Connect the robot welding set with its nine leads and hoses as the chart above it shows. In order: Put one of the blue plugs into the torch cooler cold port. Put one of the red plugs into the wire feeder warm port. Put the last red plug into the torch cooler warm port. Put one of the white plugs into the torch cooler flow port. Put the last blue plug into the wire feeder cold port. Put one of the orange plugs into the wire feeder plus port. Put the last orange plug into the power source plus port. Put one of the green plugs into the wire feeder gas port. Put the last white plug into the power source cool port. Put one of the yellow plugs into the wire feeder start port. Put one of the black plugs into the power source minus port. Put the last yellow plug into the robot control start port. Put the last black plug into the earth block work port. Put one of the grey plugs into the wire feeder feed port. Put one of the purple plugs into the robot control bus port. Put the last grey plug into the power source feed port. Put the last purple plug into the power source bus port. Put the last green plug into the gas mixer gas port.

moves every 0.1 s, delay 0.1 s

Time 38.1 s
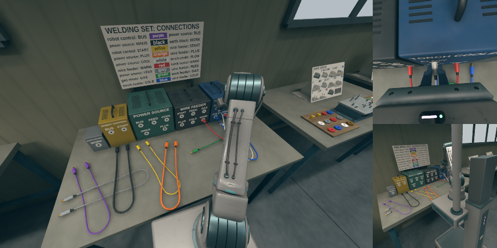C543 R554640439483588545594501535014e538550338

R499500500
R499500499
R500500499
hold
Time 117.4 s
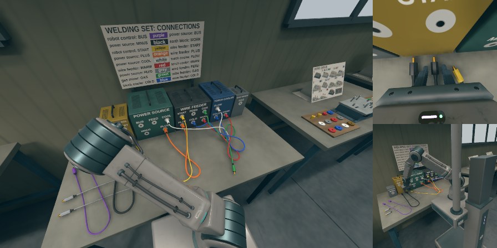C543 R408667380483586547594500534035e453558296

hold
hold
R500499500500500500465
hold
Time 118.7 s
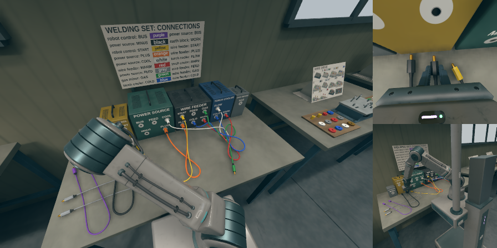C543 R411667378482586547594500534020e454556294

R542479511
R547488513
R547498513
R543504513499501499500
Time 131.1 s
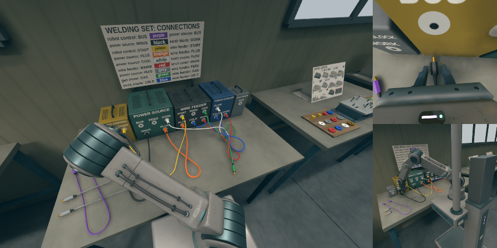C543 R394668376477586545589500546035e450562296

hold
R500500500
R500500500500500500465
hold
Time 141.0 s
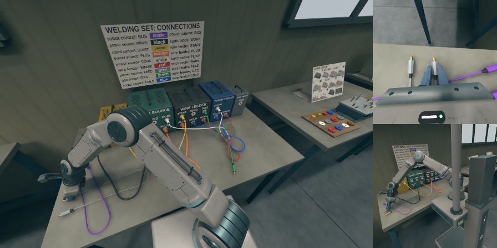C543 R365669309456587477454500589015e461563318

R527457518500508500500
R528453520500509500500
R529452520499510499500
R529452520499510499500
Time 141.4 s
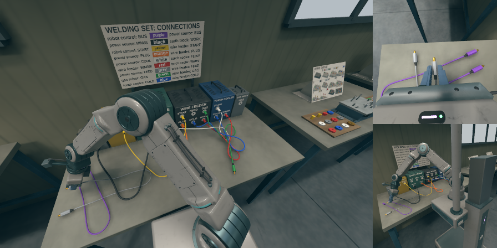C543 R375652316452586482464499593015e473549315

R529452521500509500500
R531455522500510500500
R535459524500511500500
R539468528500513499500
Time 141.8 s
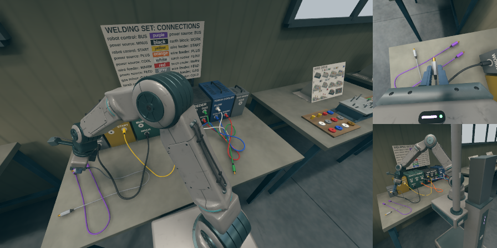C543 R387632325450586489478500598015e489536308

R544477531500514499500
R547488534500516500500
R549496535500516500500
R549500535500516499500
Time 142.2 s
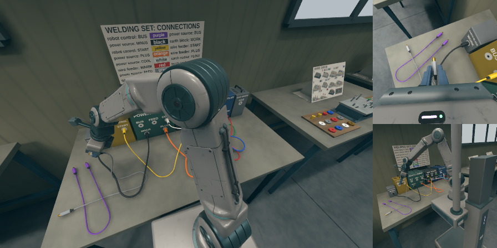C543 R405622337449586499498500600015e502529300

R549500535500516499500
R550500535500517500500
R551500535500517500500
R550500535500516499500
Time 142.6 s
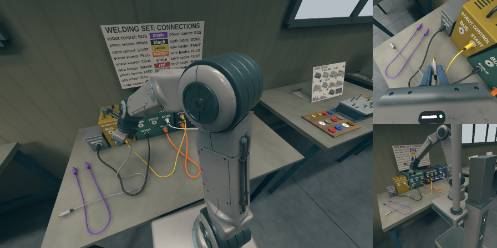C543 R425621351450586511522500598015e511526294

R550500536500516499500
R550500536500516500500
R551500535500516500500
R551500534500517499500
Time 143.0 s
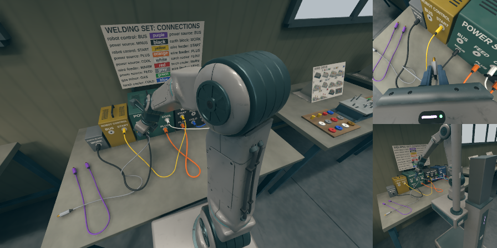C543 R446621366454586522544501590015e516525291

R550500535500517499500
R550500535501516499500
R551501535501516500500
R551504534500516500500
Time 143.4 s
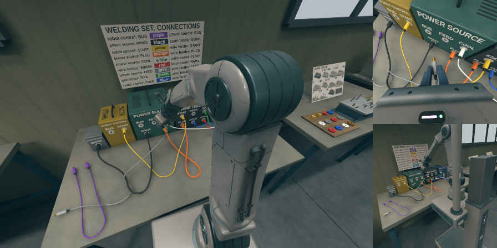C543 R467621380461586532564500577015e519525292

R550508534500517500500
R549514534500516500500
R548519532500515500500
R547524531500515500500
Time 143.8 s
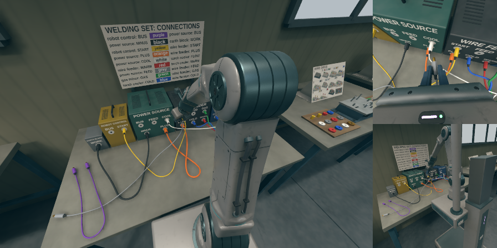C543 R488625394469586540580500560015e521526298

R545526530501515499500
R543527529501514499500
R539525527500513500500
R528518524500510500500
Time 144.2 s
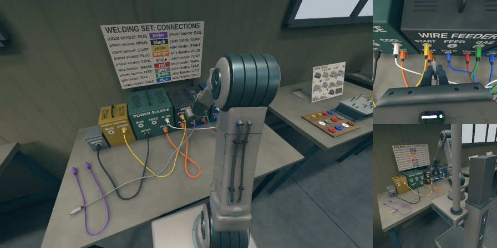C543 R507635407479586546591500542015e524530310

R515510519500506500500
R505504511
hold
hold
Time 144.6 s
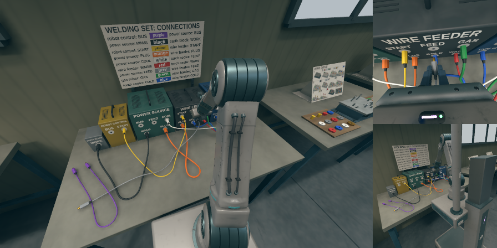C543 R515641415483586548594500533015e525534318

hold
hold
hold
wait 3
R497500507
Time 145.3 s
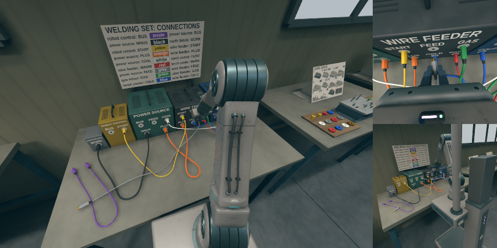C543 R515641415483586548594500533015e525534318

R495499513
R495500515
R496500513501501500500
R496500512
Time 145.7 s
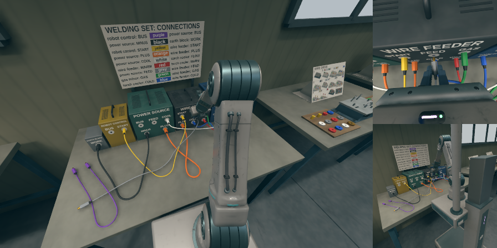C543 R513641419483586548594500533015e524536321

R496500512
R496499513
R495500514
R496500513
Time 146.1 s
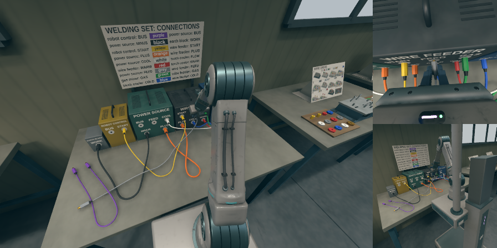C543 R512641423483587547595500533015e522537324

R497499509502500500500
hold
hold
R498500504
R500500499
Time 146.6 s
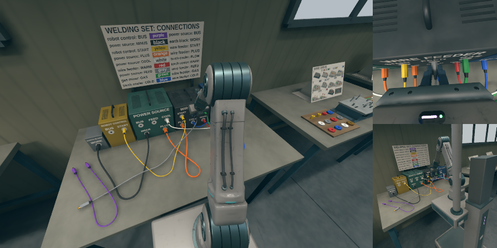C543 R512641423484587547595500533015e521538325

R500500498
hold
R501499499
hold
R500499499500500500514
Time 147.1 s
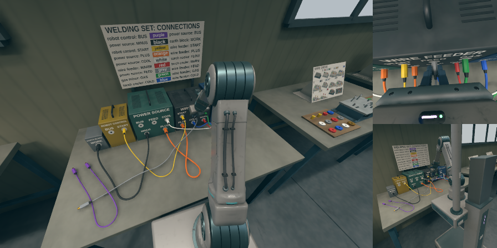C543 R512641423484586548595500532015e522537323

hold
hold
hold
R500499499
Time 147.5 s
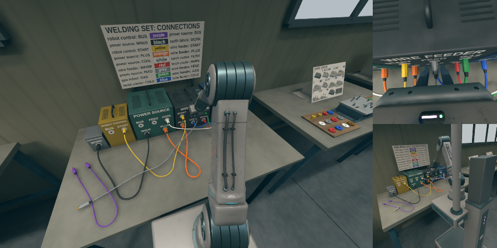C543 R512641423484586549595500532029e522537323

R499489493
R495481486500499500500
R479482480499497500500
R462491477499496500500
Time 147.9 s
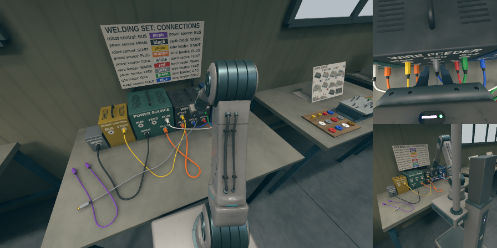C543 R511637420483586549594500533029e522535319

R450498475499495500500
R448500475499495500500
R448500475499495500500
R448501476499494499500
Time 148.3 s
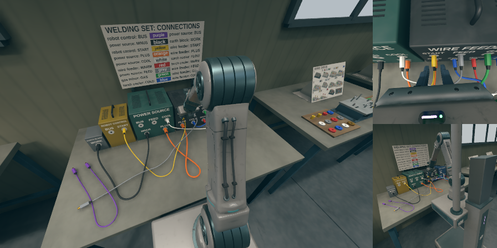C543 R493634410480586546592500539029e515532312

R448501476499494499500e477498488
R449501476499495500500
R448500475499495500500
R449500475499495500500
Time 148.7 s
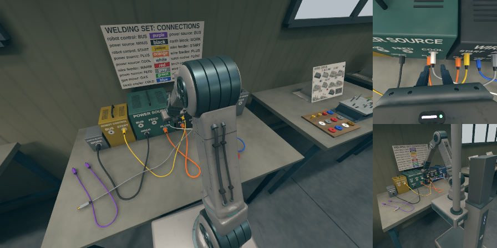C543 R469635399477587543588500547029e504531306

R448500476499495500500
R448501476499495500500
R448501476499494499500
R449501475499494499500
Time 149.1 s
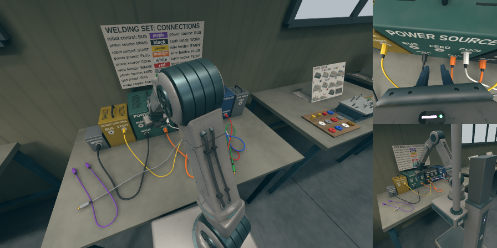C543 R450635390475588541585500552029e498531303

R449500476500495500500
R449501475500495500500
R448501475499495500500
R448501475499494500500
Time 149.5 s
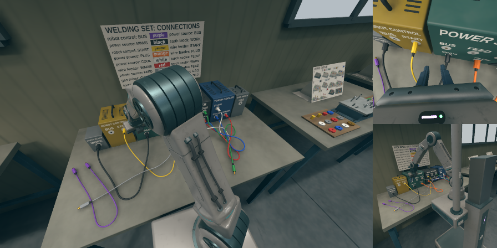C543 R426635379472588538580500560029e486534299

R449501476499494500500e473510491
R449501476499495500500e472512491
R448505476500495500500
R450510477500495499500
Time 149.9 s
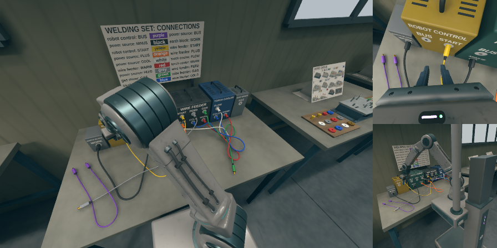C543 R407636370470589534576500565029e477538296

R452516477499495499500
R453520477499495500500
R454525478500495500500
R456527479500495500500
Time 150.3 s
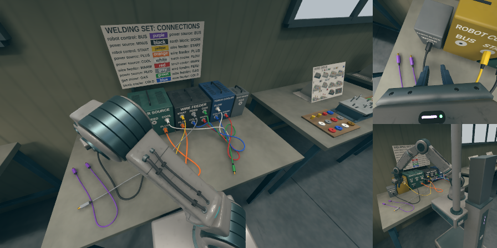C543 R386642360469590532571500570029e465546295

R458528480500496500500
R461526482499496500500
R470520486
R480513490500498501500
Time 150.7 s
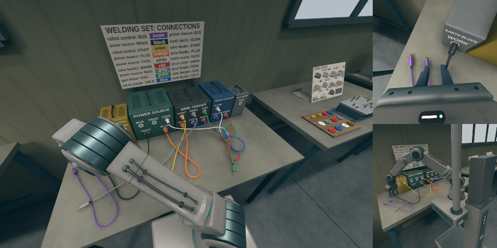C543 R368653352468590529567500574029e453558294

R490506495
R497502498500499500500
hold
hold
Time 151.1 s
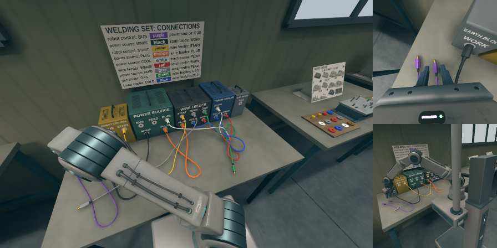C543 R363657349467590529565500576029e449562294

R500499500
hold
R500504500501499502500
R500513500504498505500
R501520500504498505500
